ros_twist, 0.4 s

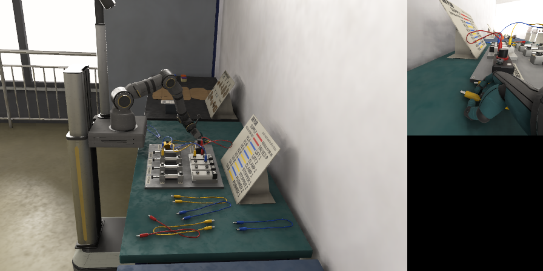R 531 107 0, 74 -5 -68, -6 -100 0, 7, tips 14 26 91, 15 54 92, 5 37 62. Base. Camera 295 -1745 832, 11 92 -39, 99 -9 6

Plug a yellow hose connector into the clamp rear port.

twist: {linear: {x: 0.000, y: 0.000, z: 0.000}, angular: {x: 0.00, y: 0.00, z: 0.00}}
gripper: {position: 0.001}
thumb: {thumb_x: 0.001, thumb_y: 0.005, thumb_z: 0.000}
index: {index_x: 0.002, index_y: -0.016, index_z: 0.002}
middle: {middle_x: 0.000, middle_y: 0.000, middle_z: 0.000}
cmd_vel: {linear: {x: 0.000, y: 0.000}, angular: {z: 0.000}}
